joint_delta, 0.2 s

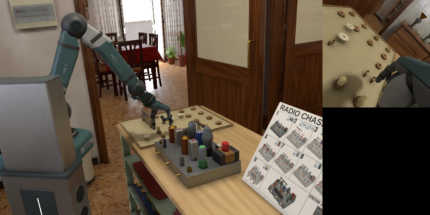R joints 55 15 133 -6 0, 337 -363 893, 0 0 -100, 58 -81 0, 47, tips 15 4 125, 15 88 126, 6 44 75. Torso joints 582. Base. Camera -944 -661 1422, 92 21 -32, 20 -98 -8

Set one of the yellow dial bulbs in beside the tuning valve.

R501519503479499484t500512500i500489500m500499500 B500500500
